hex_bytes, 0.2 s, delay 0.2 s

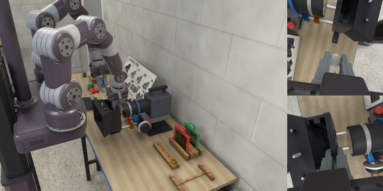R -135 613 1043, -13 94 31, 90 -2 44, 12. L -221 581 1184, 16 94 -30, -88 0 -47, 23. Base. Camera 823, 0 47 88, 100 -1 0

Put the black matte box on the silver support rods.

803824801800800800FFF800800800800800800D62800800800
